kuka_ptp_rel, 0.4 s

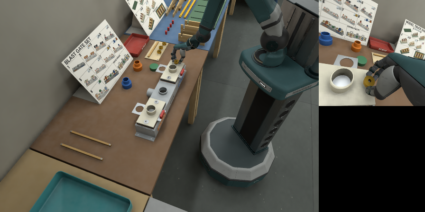R joints 52 32 136 -28 26, 364 -343 924, 28 8 -96, 30 -96 1, 20, tips 6 29 123, 23 65 126, 2 64 125. Torso joints 705. Base. Camera 844 593 1801, -22 -59 -78, -91 40 -4

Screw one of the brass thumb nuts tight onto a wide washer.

PTP_REL {A1 0.06, A2 0.06, A3 -0.18, A4 0.42, A5 -0.43}
GRIP(42.7)
SET_thumb({thumb_x 7.3, thumb_y -10.3, thumb_z 0.9})
SET_index({index_x 0.6, index_y 9.2, index_z -0.9})
SET_middle({middle_x -0.2, middle_y 13.9, middle_z 0.3})
SET_base({forward 0.2, left 0.0, turn_left 0.04})
